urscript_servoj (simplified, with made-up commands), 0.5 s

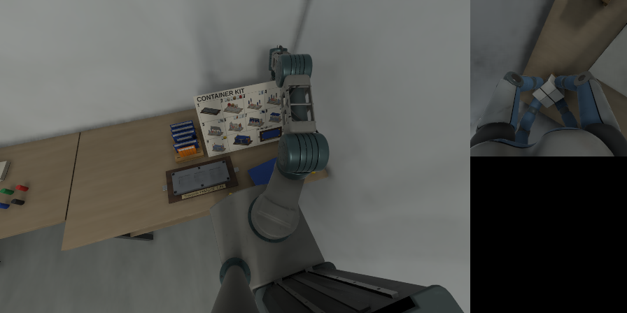R joints 42 -27 65 59 16 49 -101, 682 -317 38, 5 -20 -98, 30 94 -18, 36, tips 0 -27 157, 29 0 157, 0 28 157, -29 0 157. Torso joints 583. Base. Head -17 62. Camera 2 144 786, 45 -14 -88, -29 -96 0
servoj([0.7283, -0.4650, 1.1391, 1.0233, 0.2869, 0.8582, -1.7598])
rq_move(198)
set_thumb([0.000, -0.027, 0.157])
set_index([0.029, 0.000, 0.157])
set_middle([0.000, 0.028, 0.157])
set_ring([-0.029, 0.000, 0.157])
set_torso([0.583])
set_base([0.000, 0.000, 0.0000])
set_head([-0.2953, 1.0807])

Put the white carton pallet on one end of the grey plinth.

servoj([0.7332, -0.4711, 1.0408, 1.0599, 0.2863, 0.9209, -1.7409])
rq_move(221)
set_thumb([0.000, -0.015, 0.152])
set_index([0.010, 0.000, 0.149])
set_middle([0.000, 0.010, 0.149])
set_ring([-0.011, 0.000, 0.149])
set_base([0.000, 0.000, -0.0002])
